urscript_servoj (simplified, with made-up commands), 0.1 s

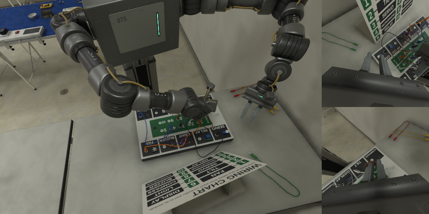R joints 85 -11 -113 74 -29 34 -131, 380 214 167, -51 55 -66, 67 73 9, 11. L joints 93 58 -102 106 -50 5 -100, 552 296 216, 26 -44 -86, -85 -52 1, 22. Torso joints 791. Base. Camera 774 -129 831, -55 15 -82, 36 93 -6
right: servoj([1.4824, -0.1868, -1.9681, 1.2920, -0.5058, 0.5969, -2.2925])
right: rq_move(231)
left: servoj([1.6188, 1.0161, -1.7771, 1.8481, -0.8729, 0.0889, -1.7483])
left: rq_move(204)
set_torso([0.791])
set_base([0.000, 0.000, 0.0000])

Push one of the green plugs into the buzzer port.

right: servoj([1.5012, -0.2541, -2.0061, 1.2726, -0.5680, 0.6009, -2.2523])
right: rq_move(255)
left: servoj([1.6530, 0.9062, -1.8290, 1.7990, -0.9490, -0.0616, -1.4181])
set_torso([0.788])
set_base([0.000, 0.000, 0.0002])
